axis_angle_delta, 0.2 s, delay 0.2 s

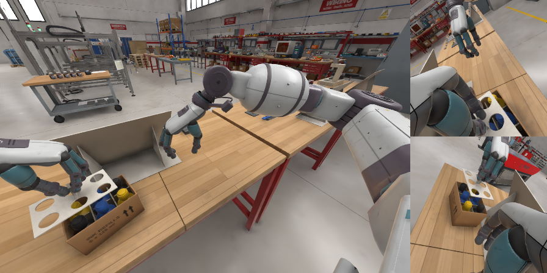R 571 -194 1035, 0 0 -100, 36 93 0, 54, tips 22 21 153, 30 95 154, 6 95 154. L 595 116 1046, -1 -4 -100, -16 99 -3, 1, tips 21 -48 153, 29 -69 155, 6 -69 154. Base. Head -34 34. Camera 227 -50 1346, 68 -46 -57, -56 -83 0

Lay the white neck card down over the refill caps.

right position: 0.0 0.0 0.0; rotation: 0.87 -0.48 -0.10 0.1; gripper: 5.4; thumb: 0.0 0.0 0.0; index: 0.0 0.0 0.0; middle: 0.0 0.0 0.0
left position: -0.5 -3.2 -1.0; rotation: -0.86 -0.51 -0.05 0.3; gripper: 0.0; thumb: 0.2 -0.8 -0.2; index: 0.0 0.7 -0.2; middle: 0.0 0.2 -0.1
base: 0.0 0.0 0.0
